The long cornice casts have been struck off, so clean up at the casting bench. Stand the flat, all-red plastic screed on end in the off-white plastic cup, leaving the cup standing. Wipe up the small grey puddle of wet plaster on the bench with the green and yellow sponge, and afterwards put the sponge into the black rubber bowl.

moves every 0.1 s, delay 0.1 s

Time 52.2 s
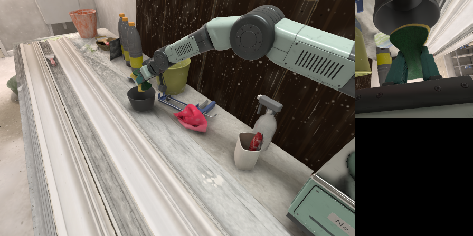C538 R461603450445567551431498428028e549531373

R495508506503498502500
R497508505502499502500
R498507503
R499505502
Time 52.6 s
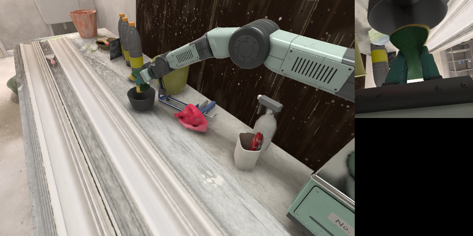C538 R458607454440561552434500425028e549538375

R499503500
R500502500
hold
hold
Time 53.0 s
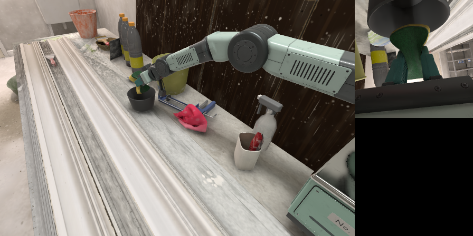C538 R457609455440560552434500424028e549540376

R499502500
R499504500
R500508500
R500510500
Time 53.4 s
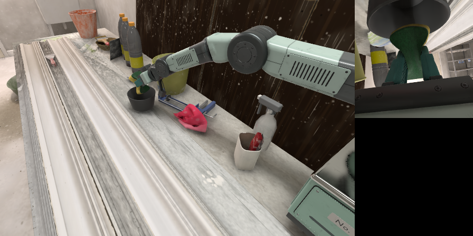C538 R457609455440560552434500424028e549541376

R500512500
R499512500
R499514500
R500515499
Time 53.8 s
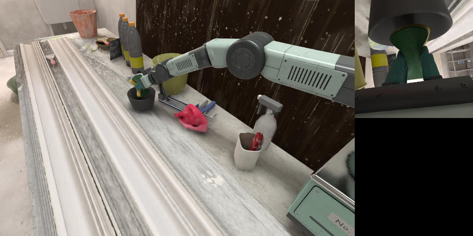C538 R457614455440560552434500424028e549546376

R500514499
R500513499
R500513500
R500511500
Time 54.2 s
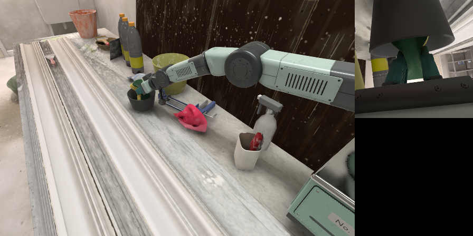C538 R457620455440560552435500424028e549552376

R500509500
R500505501
R500502501
hold
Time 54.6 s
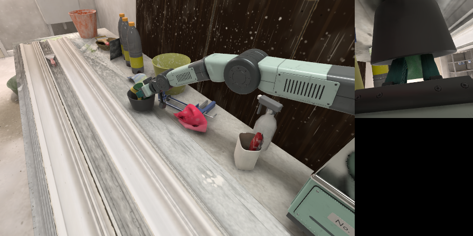C538 R457624455440560552435500424028e549556375

hold
R500500500500500500540
R500500500500500500540
R500500500500500500540
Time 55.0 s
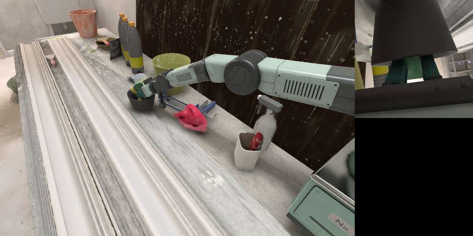C538 R457624455440560552434500424028e549557375

R500500500500500500540
R500500500500500500521
hold
hold
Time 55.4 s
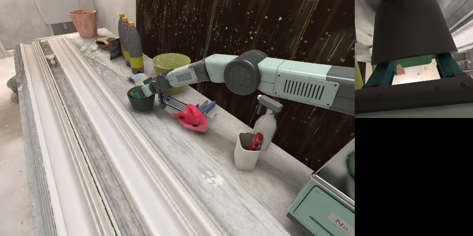C538 R457624455440560552434500424072e549557375

hold
R500498499
R500496499
R501491498
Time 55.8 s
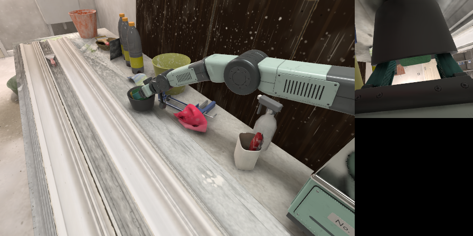C538 R457624455440560552434500424072e549556375

R503487497
R505481496
R508480494
R509477493500500499500
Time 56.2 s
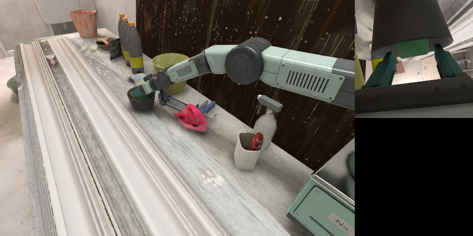C538 R458620454439560552435500424072e549547376

R510477492498500497500
R511478490496500495500
R513479489495500494505
R515479488494500493500
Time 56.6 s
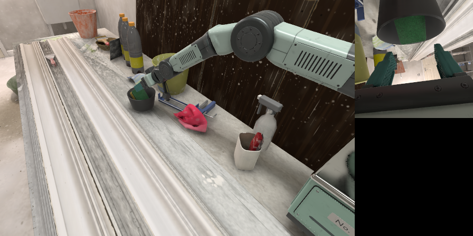C538 R463609450442564551434500424072e550531374

R516479488493500492511
R517479487493500492500
R517479485493500492505
R517480484493500493500
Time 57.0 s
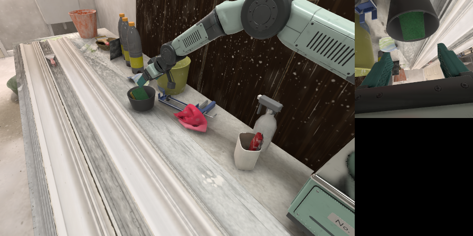C538 R469600445449574544435500424083e553517372

R517480484493500493506
R516483486494500492500
R514485488494500493500
R510491491495500495500
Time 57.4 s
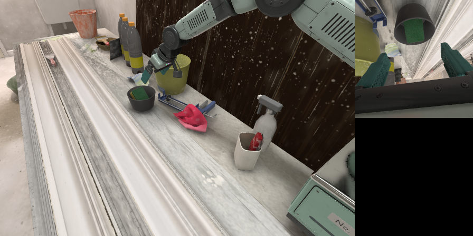C538 R477592438457583537434500424094e557506369

R507495495497500496500
R502497497
hold
hold
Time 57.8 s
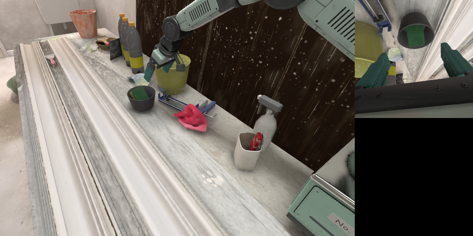C538 R480589436462587533434500424094e558503368

hold
hold
hold
hold
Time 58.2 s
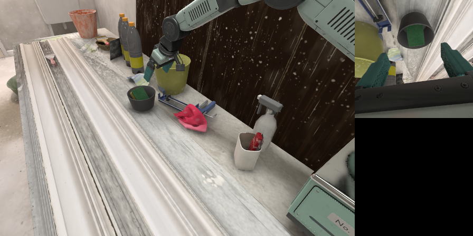C538 R480589436462587533434500424094e558503368

hold
hold
hold
hold
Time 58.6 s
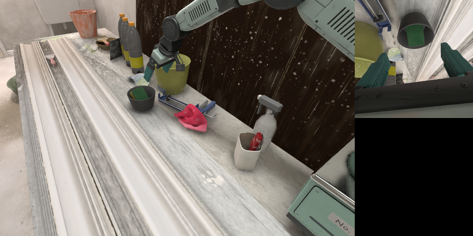C538 R480589436462587533434500424094e558503368

hold
hold
hold
hold
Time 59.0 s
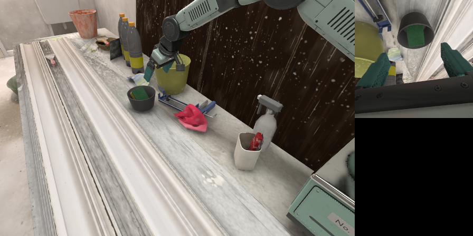C538 R480589436462587533434500424094e558503368

hold
